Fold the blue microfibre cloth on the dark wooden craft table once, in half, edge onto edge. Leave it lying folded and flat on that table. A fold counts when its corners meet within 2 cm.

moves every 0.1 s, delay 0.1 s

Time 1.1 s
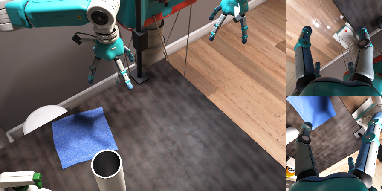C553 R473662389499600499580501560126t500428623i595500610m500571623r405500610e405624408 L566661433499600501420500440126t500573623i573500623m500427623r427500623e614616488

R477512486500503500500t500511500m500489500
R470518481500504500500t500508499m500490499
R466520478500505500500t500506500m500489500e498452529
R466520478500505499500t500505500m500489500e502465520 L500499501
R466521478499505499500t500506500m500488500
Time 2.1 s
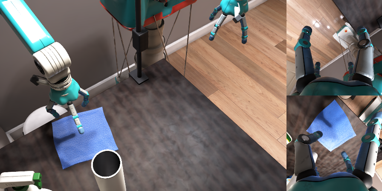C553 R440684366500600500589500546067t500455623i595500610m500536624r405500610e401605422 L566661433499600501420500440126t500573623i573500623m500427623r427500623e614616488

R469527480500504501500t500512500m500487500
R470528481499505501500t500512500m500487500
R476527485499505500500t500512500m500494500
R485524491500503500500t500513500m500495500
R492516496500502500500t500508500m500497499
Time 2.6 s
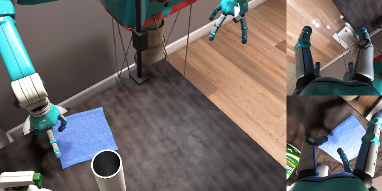C553 R424699356500600500592500538035t500472623i595500610m500520624r405500610e399616418 L566661433499600501420500440126t500573623i573500623m500427623r427500623e614616488

Rt500506497i500500499m500487495r500500499
R499499500t500504500i501500499m500499500r499500499
Rt500505498m500494497
Rt500510496i499500500m500488494r501500500
Rt500501500i503500498m500501500r497500498
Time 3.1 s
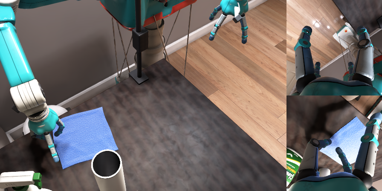C553 R423702355500600500593500537016t500483622i594500611m500513621r406500611e399619417 L566661433499600501420500440126t500573623i573500623m500427623r427500623e614616488

R500498501t500498502m500508503
R500497501t500496503i506500495r497500497
Ri503500497r497500497
Ri502500498r497500497
Rr497500497
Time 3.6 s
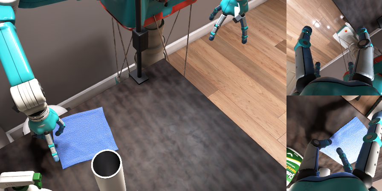C553 R423702355500600500593500537021t500483623i596500609m500517623r407500612e399619417 L566661433499600501420500440126t500573623i573500623m500427623r427500623e614616488

hold
R500502501
R501517502
R502531502
R501531501
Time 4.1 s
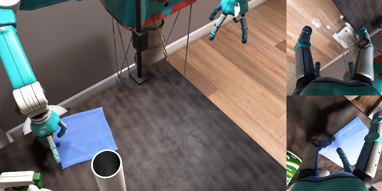C553 R424707356500600500593500537022t500482623i596500609m500518623r408500612e399621416 L566661434499600501420500440126t500573623i573500623m500427623r427500623e614616488

R500523501
R500514501
R500509501
R499505501t500501500m500501501r496500496
R499505501t500505500m500498501
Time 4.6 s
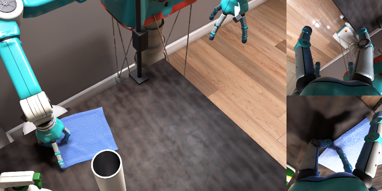C553 R424716356500600500593500537021t500482623i596500609m500517622r408500612e398629414 L567661434499600500420500440126t500573623i573500623m500427623r427500623e614616488

hold
Rt500505500m500503501
Rt500505500
hold
Rt500504500
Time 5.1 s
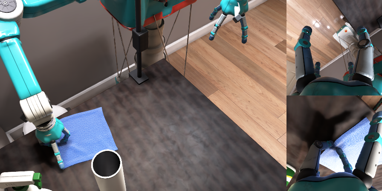C553 R424716356500600499593500537014t500489623i596500609m500517621r408500612e398629414 L566661434499600501420500440126t500573623i573500623m500427623r427500623e614616488

Rt500504500m500504502
Rt500504500
Rt500504500
Rt500504501
Rt500504501
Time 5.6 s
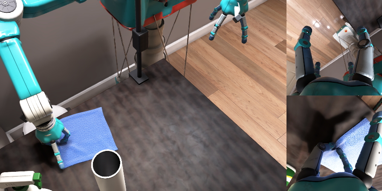C553 R424716356500600499593500537008t500495623i596500609m500517621r408500612e398629414 L566661434499600501420500440126t500573623i573500623m500427623r427500623e614616488

Rt500504500
Rt500502499m500501501
Rt500510494i497500502m500487495r498500498
Rt500517487i495500504m500477487r501500500
Rt500520483i495500504m500472482r503500502
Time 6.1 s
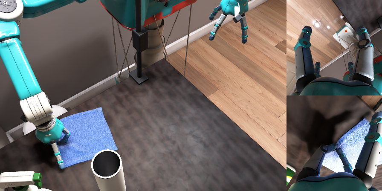C553 R424716356500600500593500537002t500500622i594500610m500515621r408500613e398629414 L566661434499600501420500440126t500573623i573500623m500427623r427500623e614616488

R499502501i495500504r503500502
R499497501i495500504r502500502
R500492502i494500504m500474483
R501487502i494500504r500500499
R501488501i494500504r501500500
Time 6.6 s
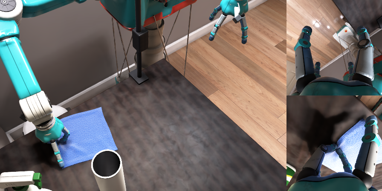C553 R424715356500600500593500537000t500500621i587500616m500514620r415500617e398628415 L566661433499600501420500440126t500573623i573500623m500427623r427500623e614616488

Ri494500503r503500502
Ri494500503r506500503
Ri494500503
Ri495500502r503500502
R503491501498500505500r504500502
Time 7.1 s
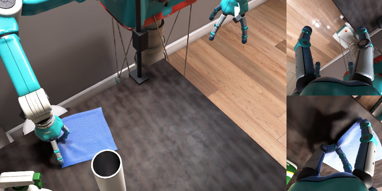C553 R424713356500600500593500537000t500500621i578500620m500514620r421500620e398626415 L566661433499600501420500440126t500573623i573500623m500427623r427500623e614616488

R507479502495499512500i498500501r503500501
R512474505494499516500r501500500
R517477508493500517500r501500500
R520484509493500518500
R523488509493500518500
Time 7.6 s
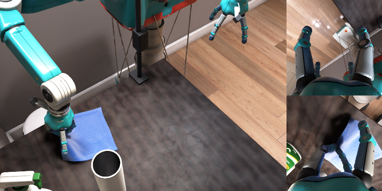C553 R430703358475596490589527537000t500500622i575500622m500514620r424500621e399623415 L566661434499600501420500440126t500573623i573500623m500427623r427500623e614616488

R525493510492500518500
R527498511492500518500t500520484
R527503511493500517500
R526506512494500515500m500475484
R525509512496500510500e526525483
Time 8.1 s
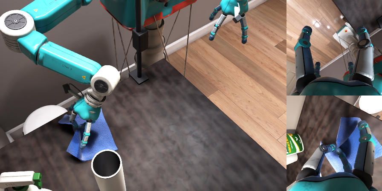C553 R444701364446581478575559530000t500500622i575500622m500513620r424500622e407640405 L566661433499600501420500440126t500573623i573500623m500427623r427500623e614616488

R523512510e521514487
R521513509501499499500e515507491
R519513509503500493500e507504496
R517512508504500490500e502502499
R514510507505500489500e499502501
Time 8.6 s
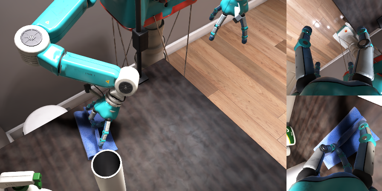C553 R456709369446581478575558530000t500500622i575500622m500513620r424500622e417648399 L566661433499600501420500440126t500573623i573500623m500427623r427500623e614616488

R510506505503500492500
R504502503501500496500
hold
hold
hold
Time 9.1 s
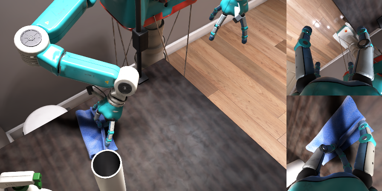C553 R460712370454587481580550533000t500500622i575500622m500513620r424500622e417648400 L566661433499600501420500440126t500573623i573500623m500427623r427500623e614616488

hold
R499499500
R498499500
hold
hold
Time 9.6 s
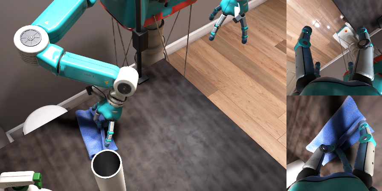C553 R459712370454587481580550533000t500500622i575500622m500513620r424500622e417648400 L566661433499600501420500440126t500573623i573500623m500427623r427500623e614616488

R501499502
R506500504501500498500
R511501505502500497500t500519484
R509500504501500498500t500512490i505500497m500481490r495500498
Rt500496498i512500494m500493499r486500492
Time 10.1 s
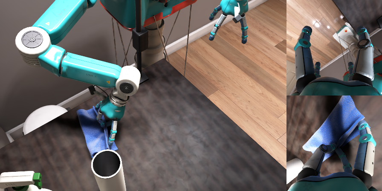C553 R462712372456588482582547534000t500500622i575500622m500513620r424500622e418649399 L566661433499600501420500440126t500573623i573500623m500427623r427500623e614616488

R500499501t500485501i516500491m500502503r485500491
Rt500485501i512500492m500505503r486500490
Rt500488501i509500493m500507503r490500492
Rt500496501i504500497m500504502r494500495
Ri506500494m500501501
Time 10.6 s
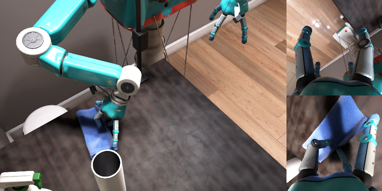C553 R463712372457588482582547534020t500482623i591500613m500516623r406500610e418650399 L566661433499600501420500440126t500573623i573500623m500427623r427500623e614616488

R500498501i503500497
R505492503500500499500t500501500i503500498
R510485504501500497500t500497500m500504500
R510476504503500493500t500495500m500505500
R508468504505500490500t500497500m500503500
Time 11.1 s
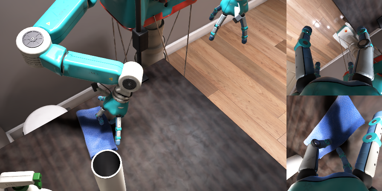C553 R466708373460590483583544534023t500481623i596500609m500518623r404500608e419649399 L566661433499600501420500440126t500573623i573500623m500427623r427500623e614616488

R505459503505500487500t500493500i501500499m500507500
R502454502505500486500
R500455501505500487500
R499460500505500489500m500503500
R499471500504500493500
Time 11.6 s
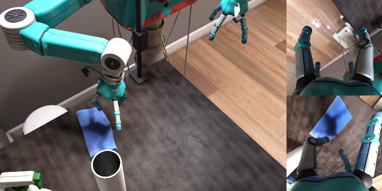C553 R468686374482598492591520537038t500474623i595500610m500526623r404500608e411635403 L566661434499600501420500440126t500573623i573500623m500427623r427500623e614616488

R499482500502500496500
R499491500
hold
hold
hold
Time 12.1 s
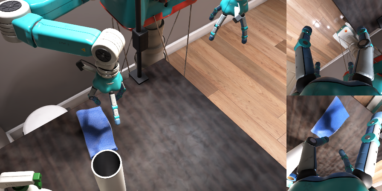C553 R468680374488599495592514538040t500473623i595500610m500527624r404500608e409630405 L566661433499600501420500440126t500573623i573500623m500427623r427500623e614616488

hold
hold
hold
hold
hold
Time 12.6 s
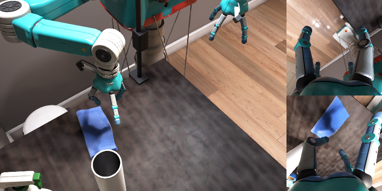C553 R468680374487599495592514538040t500473623i595500610m500527624r404500608e409630405 L566661433499600501420500440126t500573623i573500623m500427623r427500623e614616488

hold
hold
hold
hold
hold
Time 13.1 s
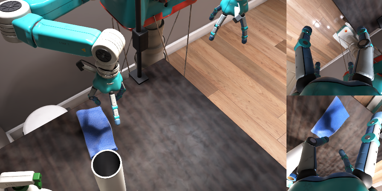C553 R468680374487599495592514538040t500473623i595500610m500527624r404500608e409630405 L566661433499600501420500440126t500573623i573500623m500427623r427500623e614616488

hold
